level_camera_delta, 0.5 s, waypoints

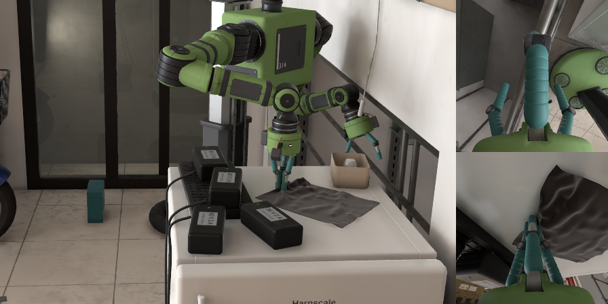R 155 649 1751, 0 100 0, 96 0 30, 4. L 480 737 2229, 37 88 -30, -63 0 -78, 102. Camera 1513, 1 31 95, 100 -3 0

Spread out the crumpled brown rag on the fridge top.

R500500500500500500533 L500500500
